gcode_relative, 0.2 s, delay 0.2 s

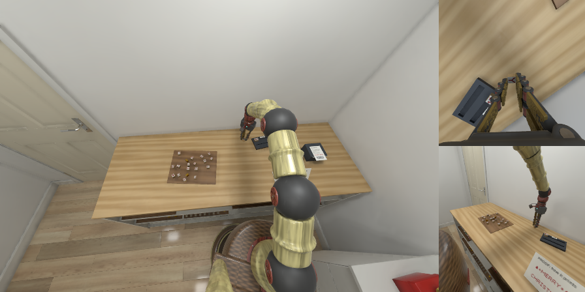R 738 205 934, -1 1 -100, 33 94 1, 19. Base. Camera 50 214 1833, 53 14 -84, 26 -96 0

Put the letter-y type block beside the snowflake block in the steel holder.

G91 G1 X22.6 Y-42.9 Z-3.3 A0.0 B-0.3 C-13.8 S13.4
